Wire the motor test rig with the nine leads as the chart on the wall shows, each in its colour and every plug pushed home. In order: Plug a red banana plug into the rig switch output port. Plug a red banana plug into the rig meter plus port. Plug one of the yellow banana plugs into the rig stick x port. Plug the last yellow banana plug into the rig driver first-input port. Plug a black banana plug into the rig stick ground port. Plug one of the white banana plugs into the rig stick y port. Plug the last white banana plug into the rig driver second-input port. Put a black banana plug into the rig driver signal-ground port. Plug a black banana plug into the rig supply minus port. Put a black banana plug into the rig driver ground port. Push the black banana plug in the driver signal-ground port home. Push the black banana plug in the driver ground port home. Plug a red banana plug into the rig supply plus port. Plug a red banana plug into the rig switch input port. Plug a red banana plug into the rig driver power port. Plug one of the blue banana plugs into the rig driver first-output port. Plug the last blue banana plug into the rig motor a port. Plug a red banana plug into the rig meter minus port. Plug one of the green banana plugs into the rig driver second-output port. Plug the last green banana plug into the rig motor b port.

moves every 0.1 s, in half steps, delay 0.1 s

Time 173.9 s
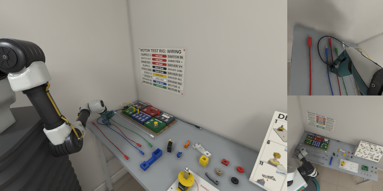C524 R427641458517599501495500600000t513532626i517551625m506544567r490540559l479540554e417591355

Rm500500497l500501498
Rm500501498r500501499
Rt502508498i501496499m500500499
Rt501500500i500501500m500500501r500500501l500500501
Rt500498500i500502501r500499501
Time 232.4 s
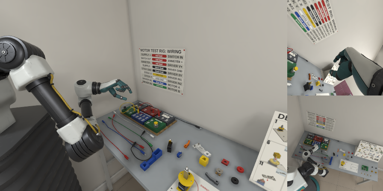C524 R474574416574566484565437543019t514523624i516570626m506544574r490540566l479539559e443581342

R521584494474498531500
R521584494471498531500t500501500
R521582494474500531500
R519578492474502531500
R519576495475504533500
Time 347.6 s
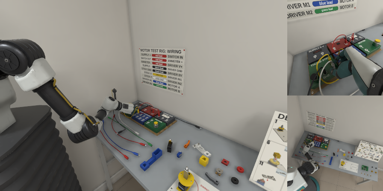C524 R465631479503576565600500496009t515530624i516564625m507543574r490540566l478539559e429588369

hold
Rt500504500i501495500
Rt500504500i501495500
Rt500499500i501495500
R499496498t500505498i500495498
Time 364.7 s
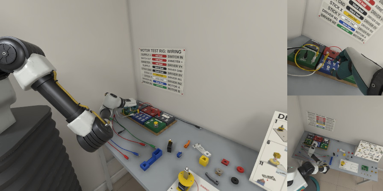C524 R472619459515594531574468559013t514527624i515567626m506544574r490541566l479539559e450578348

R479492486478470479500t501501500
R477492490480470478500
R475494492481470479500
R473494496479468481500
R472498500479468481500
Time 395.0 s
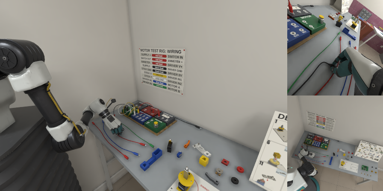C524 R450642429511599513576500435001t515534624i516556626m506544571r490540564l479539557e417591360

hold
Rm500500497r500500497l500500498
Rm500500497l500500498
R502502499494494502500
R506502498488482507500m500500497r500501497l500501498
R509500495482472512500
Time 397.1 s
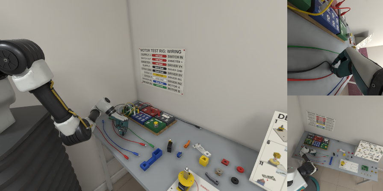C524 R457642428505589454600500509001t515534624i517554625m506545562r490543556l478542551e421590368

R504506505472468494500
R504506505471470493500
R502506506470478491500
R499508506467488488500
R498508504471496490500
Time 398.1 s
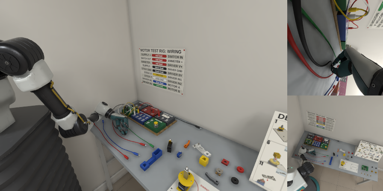C524 R459642430527565429593499536000t514535624i516554625m506545562r490543556l478542551e415589378

R499502496
hold
hold
hold
hold
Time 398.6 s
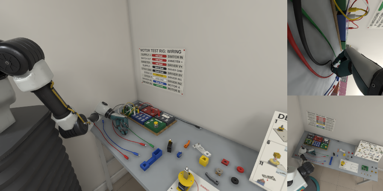C524 R459642429527565429593500536000t515535624i516556625m506545562r490543556l478542551e415589378

R499504498t504509497i501493498
R499508498t503507498i500494499m500500501
Rt503506498i501495499m500499502r500499501l501499501
R499508496t503506499i501496499m500499503r500499502l501499502
Rt503506499m500499503r500499503l501499503
Rt502505499i500497499m500500503
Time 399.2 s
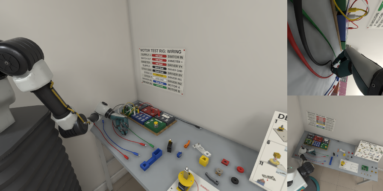C524 R459642430528565430593499536001t514534625i516555626m506544565r490542558l479541553e415589378

Rm500500503r500500502l500499502
hold
Rm500500502r500499502l500500501
hold
Rt502505499i500498500l501500501
Rt503508498i501495499
Rt503509497i501494498m500500498r500501498l500500499
R499506496m500500497l500501498
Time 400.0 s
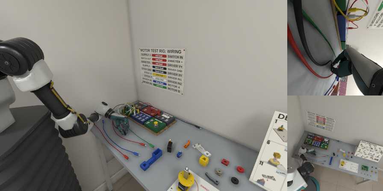C524 R459642430528565429593499536001t514534625i516555626m506544569r490541562l479540556e415589378

R499502496r500501497
R499500496m500500498l500501498
R499498496
R497486497500502497500
R497466500501502494500
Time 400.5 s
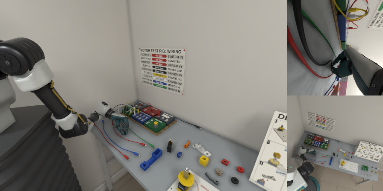C524 R460642430527565429593500536000t514535624i516555626m507544566r490542558l478541553e415589378

R498448501509504492500t502508498i501495498m500500499r500501499
R498436501522506492500t501506499i500496499m500500501r500501500l501500501
R502434499532508495500r500500501l501499501
R503440500539508497500t501505499i501495499m500500502r500499502l501499502
R505446503540508499500
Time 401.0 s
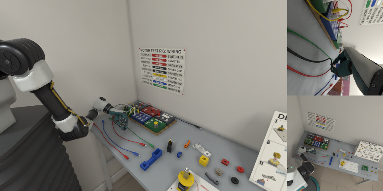C524 R460631430528573437594491532000t516536624i516557626m507544566r490542558l479541553e417590373

R506452508540508499500
R508456514539506497500
R512462518540504499500
R513466523540504499500
R516470526541504500500
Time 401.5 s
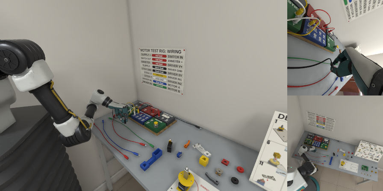C524 R462621433526589464596481522000t516535624i516557626m507544567r490542560l479540554e422590366

R517474527540502501500
R518478529540502501500
R519482531541502503500t500505499m500500501
R518484532541502503500
R519486533541502503500
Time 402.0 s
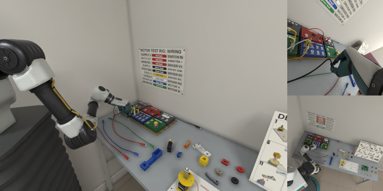C524 R466616441525597495596476512000t516535624i516557626m507544567r490542560l479540554e430588361

R519486533541502506500
R521488532541502506500
R522490534542500507500
R522494534540500509500
R522498534539500510500
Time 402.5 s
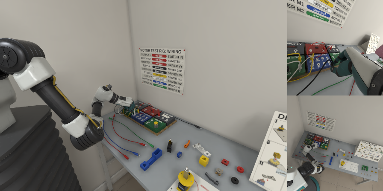C524 R472613451520594528598478502000t516535625i516557626m507544568r490542560l479540554e439585357

R521508532538502513500
R518522529538500515500
R515538522535500518500
R510554512531500519500t500506498i501494498
R509554511522500518500i501493498m500500499
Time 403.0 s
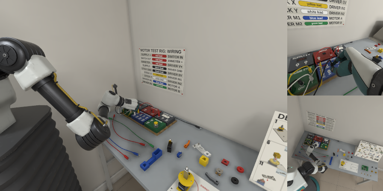C524 R477618460509581558600492496000t515535625i516557626m507544568r490542560l479540554e447581352

R509540518513500513500t500508497i501491497r500500499l500500499
R509520521t500509497i501491497m500500498
R504506515503500503500m500500498r500501498l500501498
Rt501506499i501494498l500501499
Rm500499500r499500500l500500501
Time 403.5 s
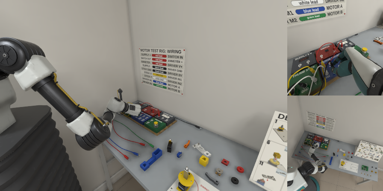C524 R479626463503576565600500496000t514535624i516556626m507544566r490542559l479540553e446581354

Rm500500501r500499501
Rm500500502r500499502
Ri501495499
hold
hold
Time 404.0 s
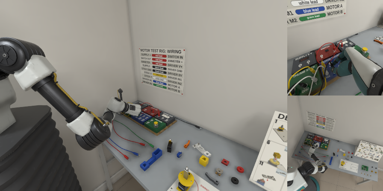C524 R479626463503576565600500496000t514535625i516556626m507544568r490541560l478540554e446581353

hold
R500504500508500507500
R503508497514500512500
R502510496512500511500
R499506498
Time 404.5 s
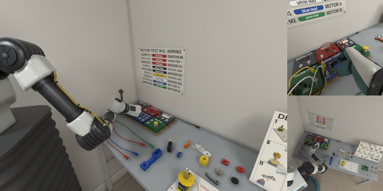C524 R479627463500573569600504496000t514535625i516556626m507544568r490541560l478540554e447580352

R497506500501500502500
R498506501
R498506501
R498504501
R497502500
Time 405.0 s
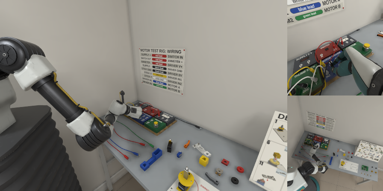C524 R479629463498571570600507496000t514535625i516556626m507544568r490541560l478540554e447580352

hold
hold
hold
R498502501
hold
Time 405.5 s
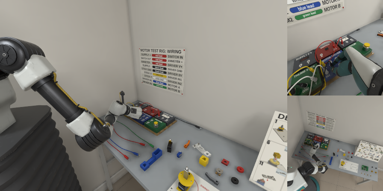C524 R479629463498571571600507496000t515536625i516556626m507544568r490541560l478540554e447581352

R498504501
R500504500t502506498i501493498
R500504500t501507498i501492497m500500499
Rt500504499r500500499
Rt499504499i500496499l501500499
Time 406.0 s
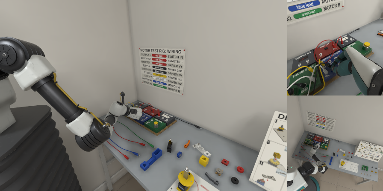C524 R479630463498571570600507496000t516539624i517551625m507544568r490541560l478540554e447581352

Rt500505499i501495499m500500499r500501499
Rt499502501i500499501m500499507r500499507l501499506
Rt500503501r500499507
Rt500501500l500499505
Rt500505498i501494498m500501501r499500500l499500500
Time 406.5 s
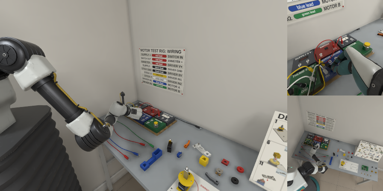C524 R479630463498571570600507496000t515540625i517552626m507543572r490540565l479539559e447581352

Ri501493498m500500498r500500497l500500498
Rm500500497l501500497
Rm500500497
R497498500t501503499i501497499r500500499
R496498498t500496500i499505501m500500501r500500501l500500501
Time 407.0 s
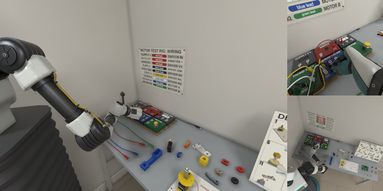C524 R479630463498571570600507496000t515540624i517551625m507543571r490540563l479539557e447581352

R496496498494496499500t500490500i498514501m500500504r500500502l500500502
R497492503486492496500t500489500i497519501
R499490506477488493500i499512499r500500502l500500502
R498490507472484491500
R496488508470482491500
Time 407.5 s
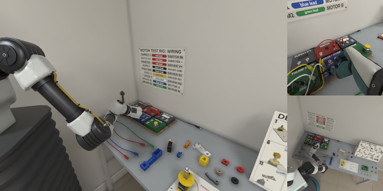C524 R479630463497576564600504500011t515529625i515566626m507544574r490540565l479539559e448580353

R496488508468482489500t500499500
R498488510468482489500
R496490508470482491500
R496490508471484493500
R497492505474486493500
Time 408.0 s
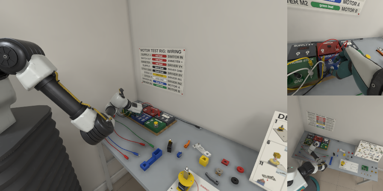C524 R479629464495590542599498515013t515527625i515566625m507544574r490540566l479539560e449580359

R497492505482490494500
hold
R497496500497498500500
R499498498
hold
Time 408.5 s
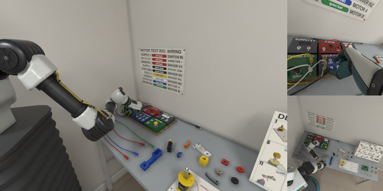C524 R478628464496595530597497522013t515527625i515566625m507544574r490540566l479539560e448580363

hold
hold
R493498498501496489500t500501500i500499500
R489498496505492478500
R485502494506488469500
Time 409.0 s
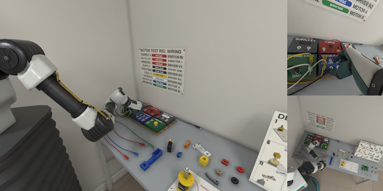C524 R478628464499595530597493524012t515528625i515566625m507544574r490540566l479539560e448580363

R485502494506486467500
R482502494507486464500
R484502493507486464500
R482504494507484464500
R485504494507484464500
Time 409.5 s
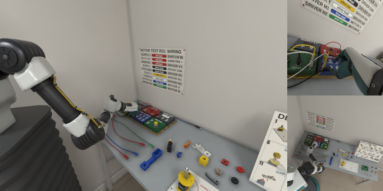C524 R476629463522591536587465534011t515528625i515565625m507544574r490540566l479539560e439585358

R484504493507484464500
R484502493507486464500
R485502494507486464500
R485504494506486467500
R485504494506486469500
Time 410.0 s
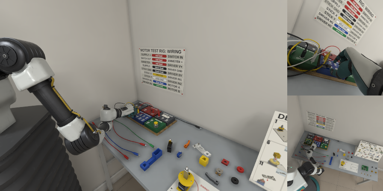C524 R473630462544579544568439541011t515528625i515565625m507544574r490540566l479539560e435587353

R486502496504486473500
R492500499503492482500
R497498500502496493500
hold
hold
